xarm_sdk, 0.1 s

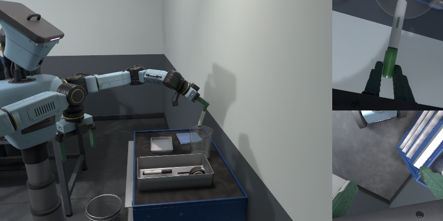R 356 11 238, 0 0 -100, 0 100 0, 110. L 519 612 290, 54 60 -60, -74 67 0, 19. Camera 1094 -413 681, -59 73 -35, 78 62 0
right.set_servo_cartesian([356.4, 11.0, 238.5, 179.9, 0.0, 180.0])
right.set_gripper_position(850)
left.set_servo_cartesian([519.5, 612.3, 290.1, 180.0, 53.4, -131.9])
left.set_gripper_position(149)

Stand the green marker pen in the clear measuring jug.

right.set_servo_cartesian([356.3, 11.1, 238.4, 180.0, 0.0, 180.0])
left.set_servo_cartesian([517.9, 631.7, 285.4, 180.4, 57.4, -131.0])
left.set_gripper_position(1)
